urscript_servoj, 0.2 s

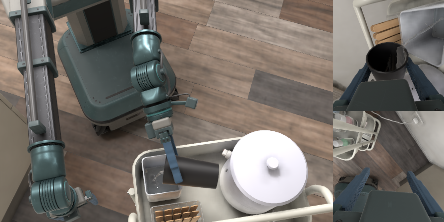R joints 13 119 166 0 -90 -13, 718 -323 759, 0 0 -100, 0 -100 0, 80. L joints -22 57 89 -28 -30 -71, 770 -59 890, 89 -10 -45, -41 26 -87, 69. Torso joints 509. Camera 919 -165 1707, -34 17 -92, 44 90 0
servoj([0.2252, 0.119, 0.166, 0.0000, -1.5715, -0.2252]) # right
rq_move(0) # right
servoj([-0.3819, 0.057, 0.089, -0.4809, -0.5309, -1.2343]) # left
rq_move(36) # left
set_torso([0.509])

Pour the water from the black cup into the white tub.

servoj([-0.3828, 0.058, 0.090, -0.4874, -0.5332, -1.2260]) # left
rq_move(54) # left
